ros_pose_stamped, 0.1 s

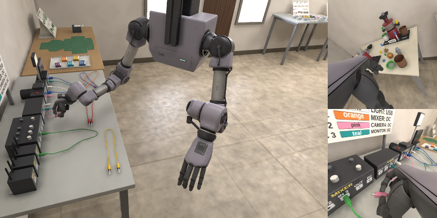R 430 -516 97, 46 -4 -89, -26 -96 -9, 1, tips 15 34 108, 22 54 109, 5 45 63, -12 43 56, -28 40 51. L 522 321 262, 0 0 -100, -100 0 0, 96, tips 15 12 123, 26 -106 124, 5 -106 125, -16 -106 122, -40 -102 103. Base. Camera 1047 467 897, -73 -37 -57, -49 87 6
right_pose: {position: {x: 0.4304, y: -0.5157, z: 0.0968}, orientation: {x: -0.962, y: 0.138, z: -0.236, w: 0.015}}
right_gripper: {position: 0.0006}
right_thumb: {thumb_x: 0.0147, thumb_y: 0.0342, thumb_z: 0.1079}
right_index: {index_x: 0.0215, index_y: 0.0544, index_z: 0.1092}
right_middle: {middle_x: 0.0050, middle_y: 0.0451, middle_z: 0.0626}
right_ring: {ring_x: -0.0118, ring_y: 0.0429, ring_z: 0.0559}
right_little: {little_x: -0.0277, little_y: 0.0401, little_z: 0.0508}
left_pose: {position: {x: 0.5218, y: 0.3214, z: 0.2621}, orientation: {x: 0.707, y: -0.707, z: 0.000, w: 0.000}}
left_gripper: {position: 0.0960}
left_thumb: {thumb_x: 0.0151, thumb_y: 0.0120, thumb_z: 0.1231}
left_index: {index_x: 0.0259, index_y: -0.1055, index_z: 0.1244}
left_middle: {middle_x: 0.0050, middle_y: -0.1063, middle_z: 0.1253}
left_ring: {ring_x: -0.0161, ring_y: -0.1063, ring_z: 0.1217}
left_little: {little_x: -0.0397, little_y: -0.1021, little_z: 0.1031}
base: {forward: 0.0000, left: 0.0000, turn_left: 0.000}

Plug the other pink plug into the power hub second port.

right_pose: {position: {x: 0.4157, y: -0.5339, z: 0.0926}, orientation: {x: -0.954, y: 0.203, z: -0.220, w: -0.012}}
right_gripper: {position: 0.0000}
right_thumb: {thumb_x: 0.0187, thumb_y: 0.0432, thumb_z: 0.1039}
right_index: {index_x: 0.0215, index_y: 0.0464, index_z: 0.1052}
right_middle: {middle_x: 0.0050, middle_y: 0.0453, middle_z: 0.0631}
right_ring: {ring_x: -0.0116, ring_y: 0.0422, ring_z: 0.0561}
right_little: {little_x: -0.0276, little_y: 0.0404, little_z: 0.0515}
left_pose: {position: {x: 0.5217, y: 0.3215, z: 0.2621}, orientation: {x: 0.707, y: -0.707, z: 0.000, w: 0.000}}
left_thumb: {thumb_x: 0.0150, thumb_y: 0.0120, thumb_z: 0.1231}
left_index: {index_x: 0.0259, index_y: -0.1054, index_z: 0.1244}
left_middle: {middle_x: 0.0050, middle_y: -0.1062, middle_z: 0.1253}
left_little: {little_x: -0.0397, little_y: -0.1020, little_z: 0.1032}
base: {forward: 0.0000, left: -0.0001, turn_left: 0.000}
